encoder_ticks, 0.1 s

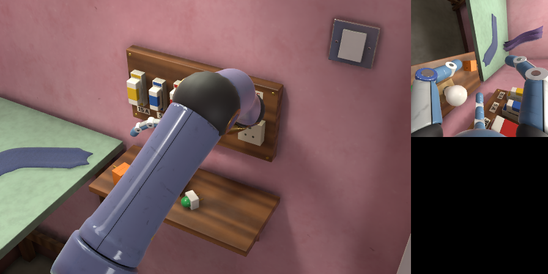R joints 19 49 23 84 40 71 -76, 551 164 966, -18 81 -55, 66 52 54, 94, tips 0 -45 147, 52 30 147, -52 30 147. Torso joints 530. Camera -210 -335 1672, 72 35 -60, 43 -90 0
2263,2611,2305,3006,2501,2855,1187,94,0,-45,147,52,30,147,-52,30,147,530

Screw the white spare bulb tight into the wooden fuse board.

2211,2593,2285,2985,2399,2843,1143,94,0,-46,147,52,30,147,-53,30,147,530
